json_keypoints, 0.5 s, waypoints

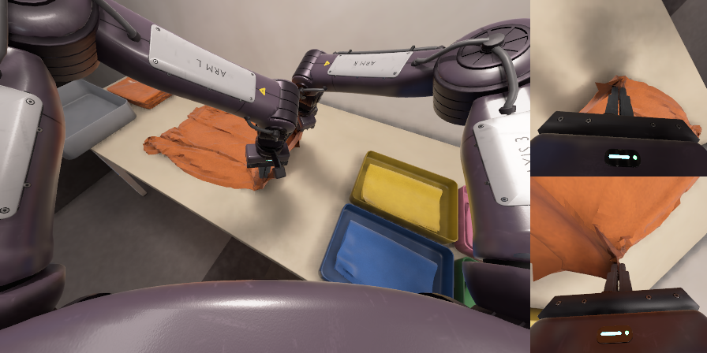R 692 -130 120, 40 -5 -92, 88 30 36, 2. L 468 4 121, 7 11 -99, -17 98 10, 2. Base. Head 0 55. Camera 125 -2 600, 57 0 -82, 0 -100 0
{"right": {"points": [643.9, -123.7, 230.4, 681.8, -133.6, 116.5, 701.2, -126.9, 124.5]}, "left": {"points": [460.1, -9.4, 239.9, 466.6, 15.2, 122.1, 470.3, -6.6, 119.9]}, "base": [0.0, 0.0, 0.000], "head": [-0.001, 0.961]}

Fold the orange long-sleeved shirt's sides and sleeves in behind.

{"right": {"points": [640.9, -129.0, 231.3, 679.9, -138.0, 117.8, 697.9, -131.9, 125.3]}, "left": {"points": [456.7, -14.5, 240.9, 463.6, 10.4, 123.2, 467.1, -10.7, 120.9]}, "base": [-25.6, -44.0, 0.000]}
